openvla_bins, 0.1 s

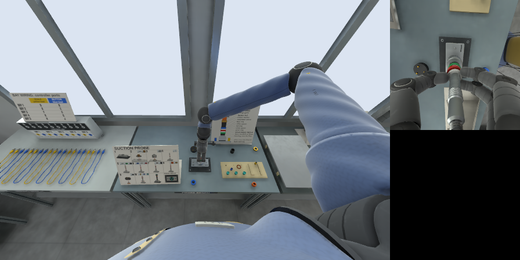R 38 180 917, -5 68 73, -2 73 -68, 20, tips 0 -24 159, 15 19 160, -15 19 161. Base. Head -9 48. Camera 947, 0 -66 -75

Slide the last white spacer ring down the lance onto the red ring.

128 128 128 128 129 129 29 128 126 128 128 130 129 128 130 129 128 128 128 128 128
